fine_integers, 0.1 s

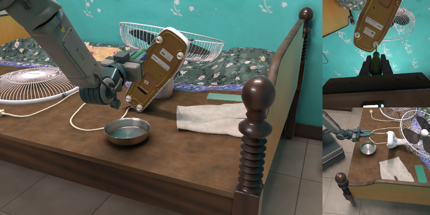R 652 310 755, 68 72 14, -73 69 4, 23. Camera 390 -649 1007, 30 87 -39, 94 -33 -2
65246,30958,75507,-5529,13574,6934,2271

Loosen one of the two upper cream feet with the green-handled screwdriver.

65123,31029,75587,-1716,15177,11350,0
